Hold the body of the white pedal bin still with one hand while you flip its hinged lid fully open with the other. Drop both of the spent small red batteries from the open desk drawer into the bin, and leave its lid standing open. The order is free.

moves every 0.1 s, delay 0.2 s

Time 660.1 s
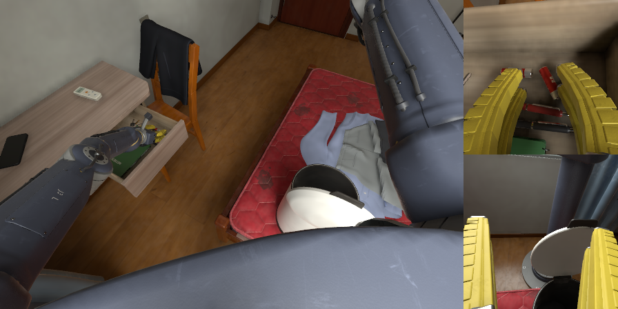C557 R608602301442523422420500560110e571542360 L408704415520567572593510465041e408608308

L506496498496494495500
L506500498496494495500
hold
hold
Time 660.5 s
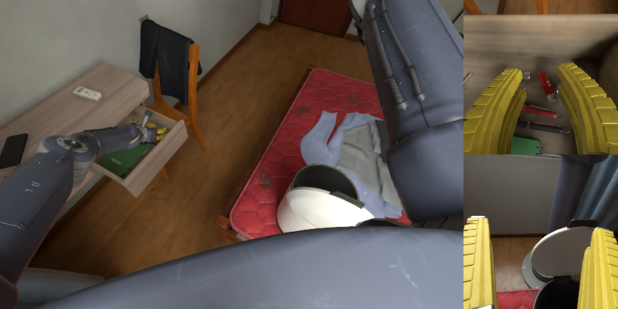C557 R608602301442523422420500560110e571542360 L410702415518569570596504471041e404602310

hold
L502503500501498500490
L503506501501496499500
L502509501501496499500
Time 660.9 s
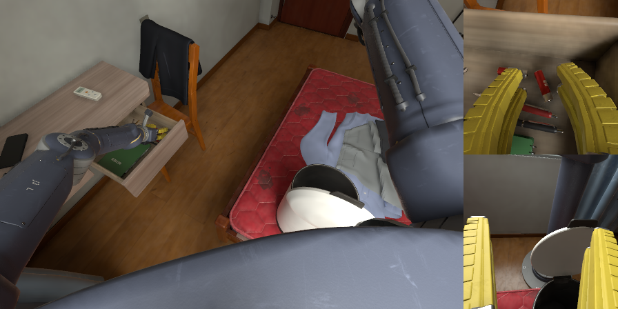C557 R608602301442523422420500560110e571542360 L411702415518569570596503473041e404603310

L501508501
L501509499500500500491
L500507500
L501505500
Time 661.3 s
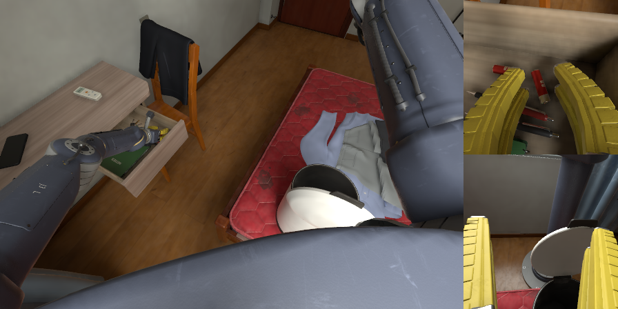C557 R608602301442523422420500560110e571542360 L412705415516569571597502477031e409607309

L500504500
L500503501501499501500
L501502501
hold
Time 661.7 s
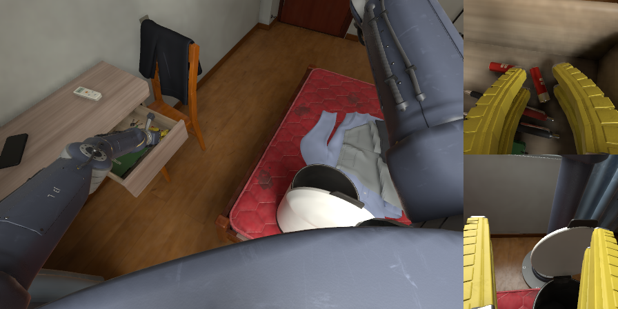C557 R608602301442524422420500560110e571542360 L412707415516569571597501477031e412610309

hold
hold
L501502501501500500476
hold
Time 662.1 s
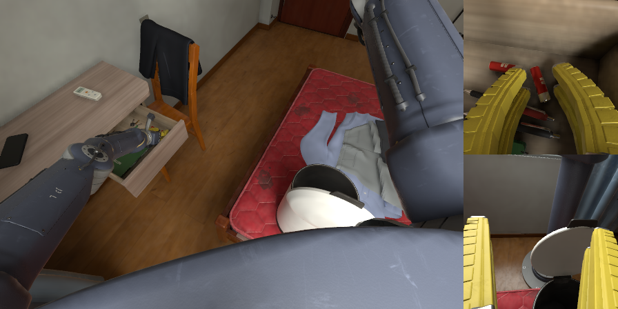C557 R608602301442523422420500560110e571542360 L411707415516569571597502477031e412610308

L501501501
L501501501501499501500
hold
L501501501
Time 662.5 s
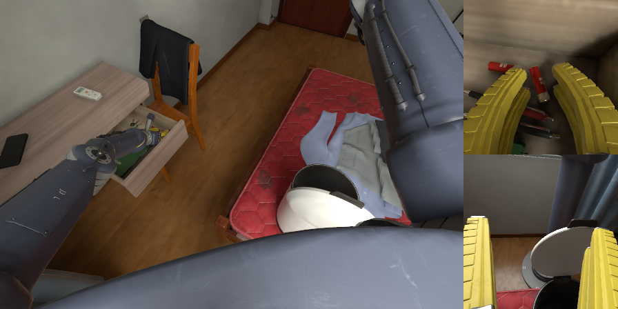C557 R608602301442523422420500560110e571542360 L412707415517569571597501476027e413610308

hold
hold
hold
hold
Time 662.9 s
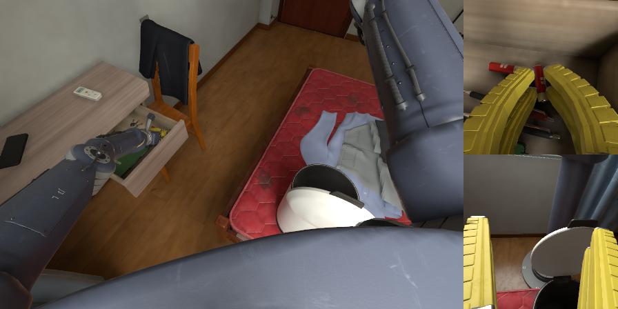C557 R608602301442523422420500560110e571542360 L412707415516569571597502476010e413610308

L499496500
L497489501
L494483502
L493483501
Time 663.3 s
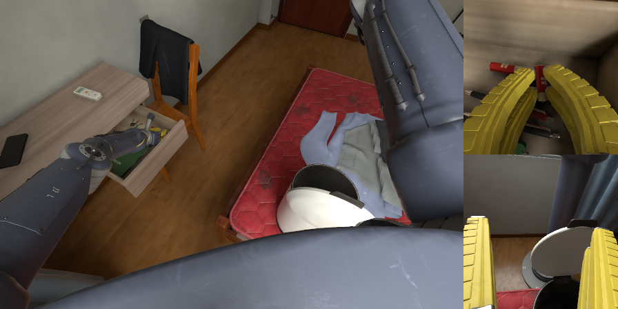C557 R608602301442523422420500560110e571542360 L411705415516568571597502477006e408607309

L494489501
L502504500
hold
hold
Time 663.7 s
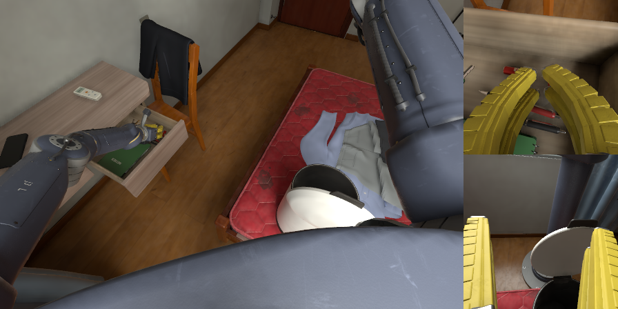C557 R608602301442523422420500560110e571542360 L409702415515568571597502477006e403603310

L498499500
hold
L498500499500500501540
L492498499501500502540
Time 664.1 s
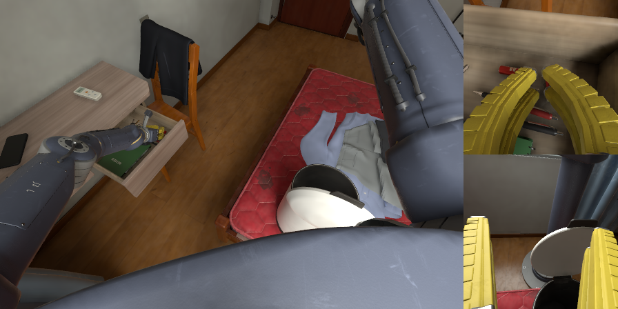C557 R608602301442523422420500560110e571542360 L410703415515568571597502477006e404604309

L486495498502500504540
L484495497502501505540
L484494497502501505540
L485494497502501504540
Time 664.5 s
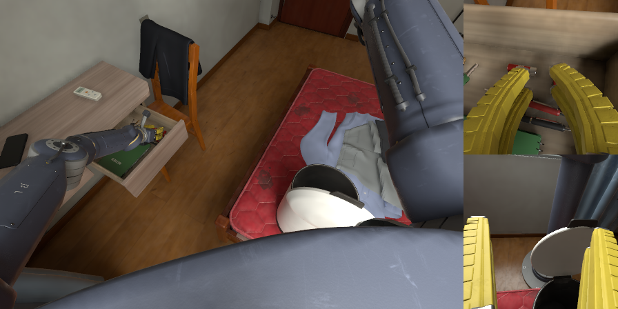C557 R608602301442523422420500560110e571542360 L405701414512568573597508477037e399604307

L486495498501500503540
L493497499501500502540
L499499500500500501532
L500500500500500500500
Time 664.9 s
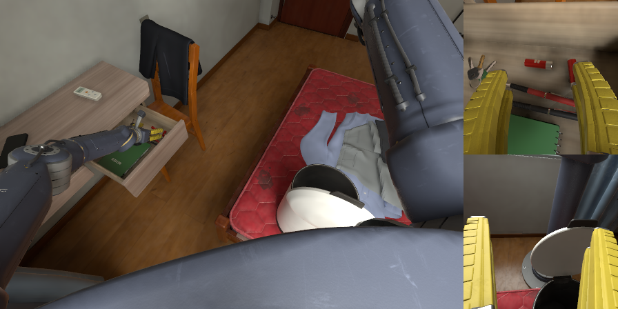C557 R608602301442523422420500560110e571542360 L400699413509567574596513476084e394604304

hold
hold
L500498504503501505500
L501495508505503511500
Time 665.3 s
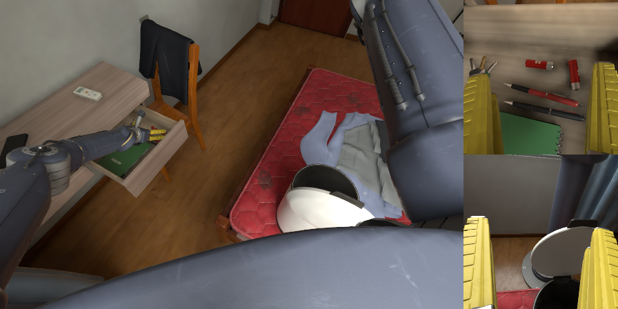C557 R608602301442523422420500560110e571542360 L400699413509567574596513476110e393604304

L500493510506504514500
L499491512507504514500e508523487
L499493510507503512500e511526486
L499494508506502510500e513526487
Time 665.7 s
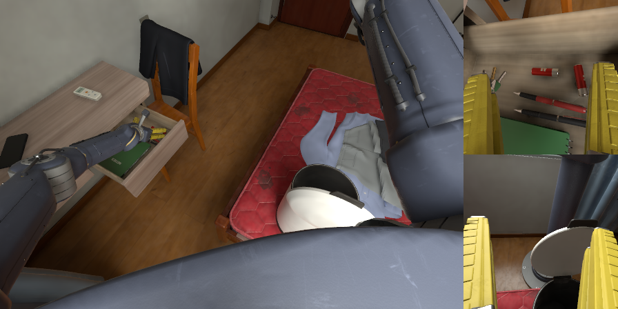C557 R608602301442523422420500560110e571542360 L401696417502562578591531473110e395611300

L500494508505502509500e517525488
L500495507505502508500e522526489
L498496506505502508500e526525490
L498497506505502508500e529522493
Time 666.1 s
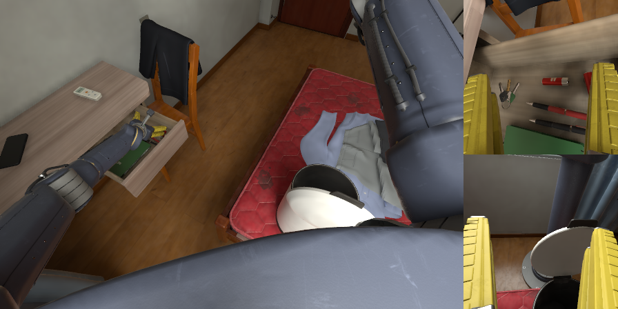C557 R608602301442523422420500560110e571542360 L401693421497557582585545472110e401620295

L499497506504501509500e530517497
L499496507505501510500e529512500
L499495508506502511500e526506504
L500499507505502509500e519499507
